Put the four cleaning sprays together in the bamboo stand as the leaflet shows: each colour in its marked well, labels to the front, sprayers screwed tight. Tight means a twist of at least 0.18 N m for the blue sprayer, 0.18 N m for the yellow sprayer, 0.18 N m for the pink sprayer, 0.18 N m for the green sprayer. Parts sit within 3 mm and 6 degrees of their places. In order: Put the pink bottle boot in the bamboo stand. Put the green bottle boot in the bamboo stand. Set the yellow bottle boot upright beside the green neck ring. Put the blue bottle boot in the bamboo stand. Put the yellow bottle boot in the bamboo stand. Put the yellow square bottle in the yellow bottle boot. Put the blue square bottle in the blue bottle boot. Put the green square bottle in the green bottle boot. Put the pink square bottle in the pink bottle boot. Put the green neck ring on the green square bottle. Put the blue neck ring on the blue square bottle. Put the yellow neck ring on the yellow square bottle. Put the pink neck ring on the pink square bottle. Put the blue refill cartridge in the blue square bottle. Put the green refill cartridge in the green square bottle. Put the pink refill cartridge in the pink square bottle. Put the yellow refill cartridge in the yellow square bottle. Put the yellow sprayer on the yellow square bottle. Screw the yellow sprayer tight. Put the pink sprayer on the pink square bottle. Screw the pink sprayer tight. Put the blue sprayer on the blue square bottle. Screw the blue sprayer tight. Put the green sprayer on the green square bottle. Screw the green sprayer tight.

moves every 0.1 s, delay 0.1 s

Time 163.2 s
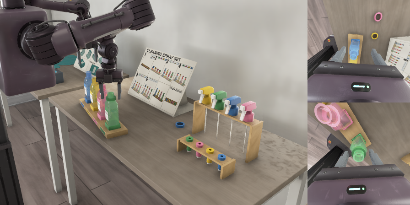C523 R454631561500600500600500497066e489532502 L411616651500600500588500548080e340532635

R500498499
R500487499
R500474498
R505467495500501500500e497478487
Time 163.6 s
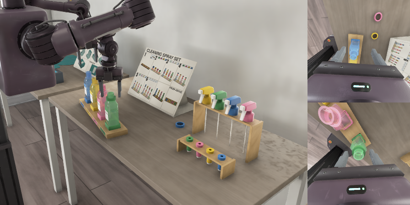C523 R454625561500600500600500497066e488529501 L411616651500600500588500548080e340532635

R513467491500503500500e495471481
R525476486500505500500e499479474
R535488481500506501500e504493470
R539500479500506501500
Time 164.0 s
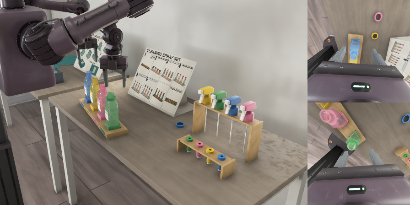C523 R464615556500600500599500490066e488521489 L411616651500600500588500548080e340532635

R537509480500506500500
R525515486500504499500
R512517493500502499500
R504511497
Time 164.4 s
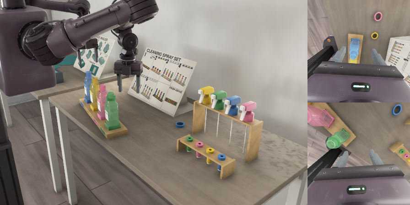C523 R476621550500600500599500484066e491525482 L411616651500600500588500548080e340532635

hold
hold
hold
hold
B503506500
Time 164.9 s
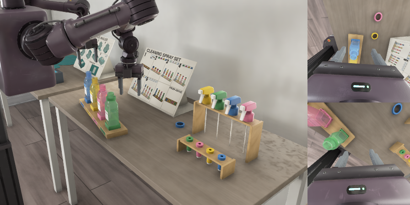C523 R477622550500600500599500484066e491525482 L411616651500600500588500548080e340532635

B509517500
R499500501 B516528500
B521538500
B525546500
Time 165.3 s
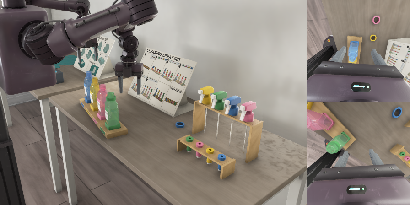C523 R475622558500600501599500484066e489525495 L410615660500600501588500548080e339532648

R498499502 B528551500
B529553500
B529552500
B527549500
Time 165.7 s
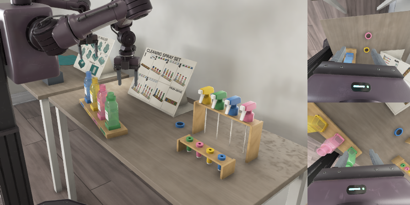C523 R470622586500600500599500484066e484525520 L405616687500600500588500548080e334532674

B524544500
B519536500
B514526500
B508515500
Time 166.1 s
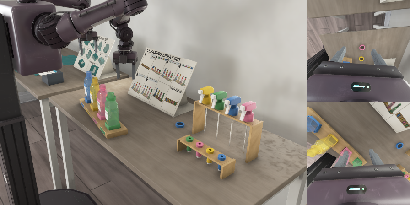C523 R466622607500600500599500484066e481525538 L401616708500600500588500548080e330532693

hold
hold
hold
hold
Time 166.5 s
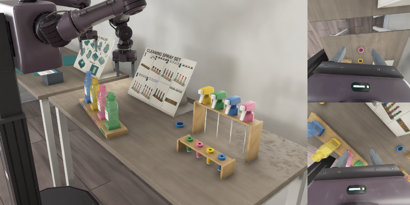C523 R466621607500600501599500484066e481525539 L401615709500600500588500548080e330532694

hold
hold
hold
hold
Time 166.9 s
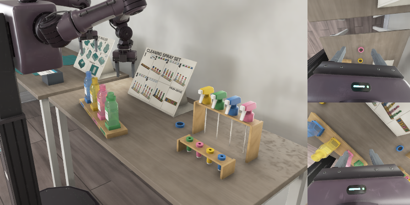C523 R466622609500600500599500484066e481525540 L401616710500600500588500548080e330532694

hold
hold
R511507493500501500500
R524515487
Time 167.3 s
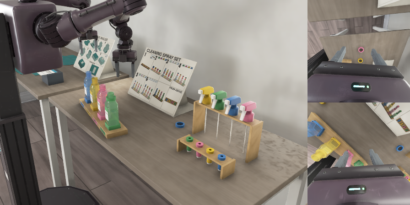C523 R467622608500600500599500484066e481526539 L401616709500600500588500548080e330532694

R534521481500502500500
R539523477
R540525476501502500500
R541525477501503500500
